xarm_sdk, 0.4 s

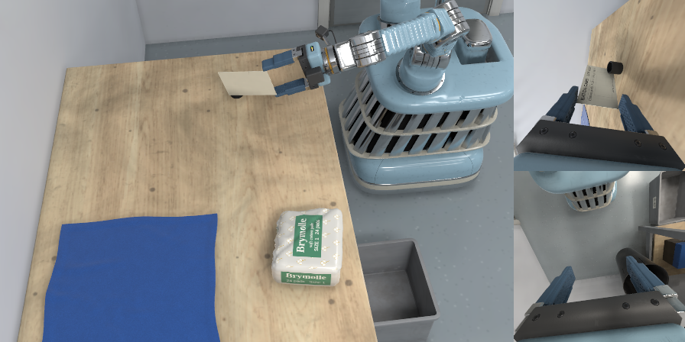R 451 18 899, 0 0 -100, 0 100 0, 94. L 572 603 979, 95 -3 -30, -30 1 -95, 75. Camera 648 1740 1971, -1 -65 -76, -100 8 -5
right.set_servo_cartesian([450.8, 18.0, 899.0, -179.9, -0.2, -180.0])
right.set_gripper_position(850)
left.set_servo_cartesian([572.4, 603.5, 978.7, -107.5, 0.1, -91.7])
left.set_gripper_position(675)

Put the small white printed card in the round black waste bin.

right.set_servo_cartesian([450.8, 18.3, 899.0, -179.9, -0.1, -180.0])
left.set_servo_cartesian([566.3, 608.9, 990.2, -107.5, 0.1, -91.8])
left.set_gripper_position(576)
